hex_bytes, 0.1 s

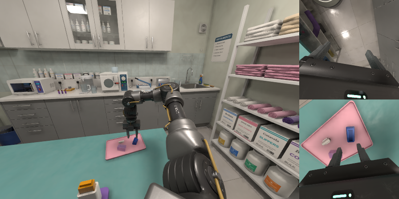R -118 479 565, 0 100 0, 100 0 0, 46. L -548 294 -319, 0 100 0, -44 0 -90, 110. Base. Head -64 20. Camera 557, 0 34 94, 100 0 0

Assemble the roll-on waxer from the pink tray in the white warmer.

8478118307FF7F6865946800800800800800800000800800800800800
